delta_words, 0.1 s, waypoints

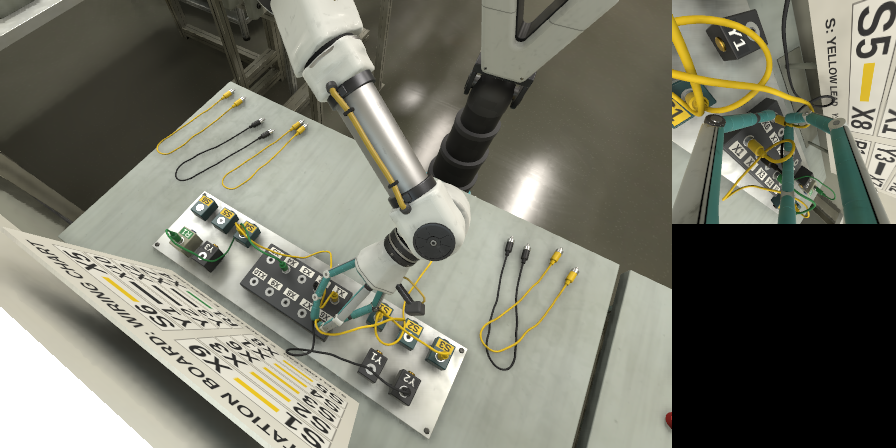R -34 614 117, -60 72 -36, -79 -61 9, 17, tips 0 -22 199, 8 3 199, -6 13 200. Base. Camera 688, -2 89 46, 100 2 0

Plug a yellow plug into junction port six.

R left 4 up 4 near 2 tipaway 0 close 16t500501500i495499498m503494498 B501499500
